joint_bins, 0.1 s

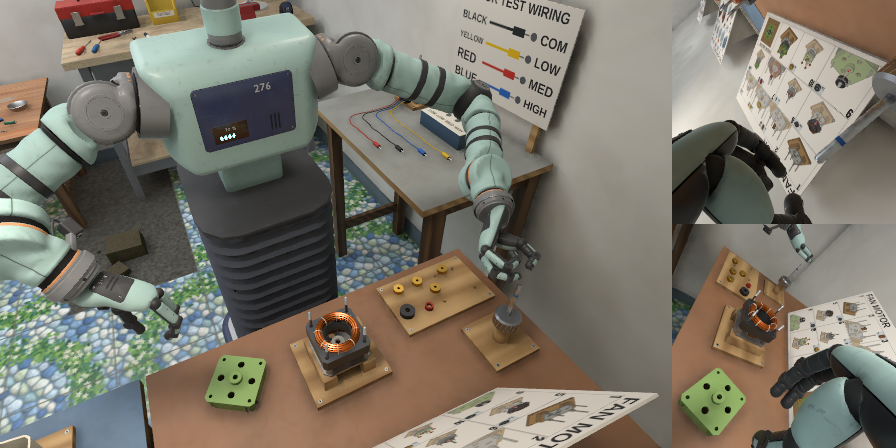R joints 32 67 -8 121 118 -94 13, 424 -250 202, 0 0 -100, 49 87 0, 30, tips 13 18 104, 20 61 105, 5 61 105. L joints 25 66 -28 113 5 -15 -17, 577 273 187, 98 16 -14, -17 99 0, 10, tips 15 -23 90, 15 -55 91, 5 -36 62. Torso joints 244. Base. Camera 833 -146 664, -69 30 -66, 43 90 -5

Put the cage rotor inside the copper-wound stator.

128 128 128 128 128 128 128 97 128 128 128 128 128 128 128 128 128 126 124 128 125 124 131 126 30 128 128 128 128 128 128 128 128 128 128 128 128 128
